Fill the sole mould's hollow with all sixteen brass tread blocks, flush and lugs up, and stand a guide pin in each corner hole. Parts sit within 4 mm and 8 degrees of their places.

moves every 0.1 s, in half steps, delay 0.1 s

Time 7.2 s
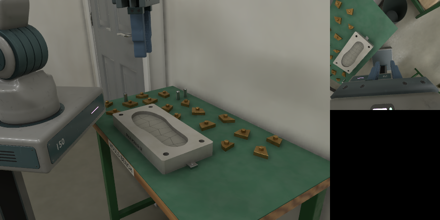C524 R489528382500600500480500402030e415436415

R490500612
R490500614
R488500613
R488500613
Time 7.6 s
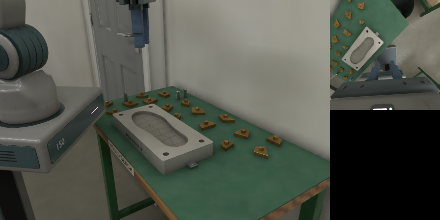C524 R487528406500600500480500402030e407436419

R488500611
R488500611
R488500611
R490502614
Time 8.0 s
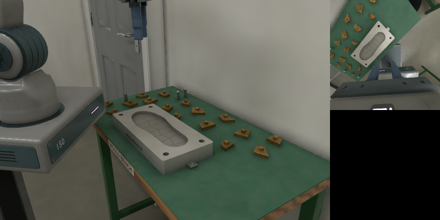C524 R485529429500600500480500402030e404436421

R490510614
R488522613
R488540611
R488556611
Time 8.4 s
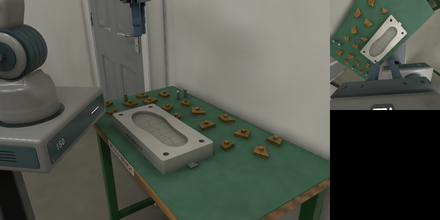C524 R482531452500600499480500402030e408436421

R490572612
R490580614
R488582613
R488582615
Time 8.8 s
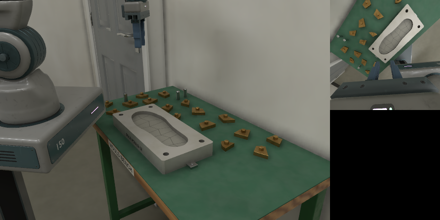C524 R480544475500600499480499402030e427437424

R488584613
R488586613
R488584613
R488584613
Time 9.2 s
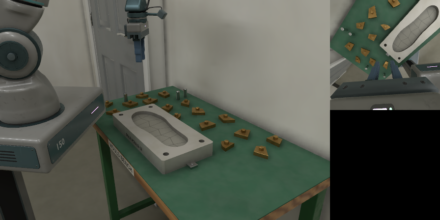C524 R477561499500600499480499402030e449446438

R488584613
R488586611
R491586610
R491584606
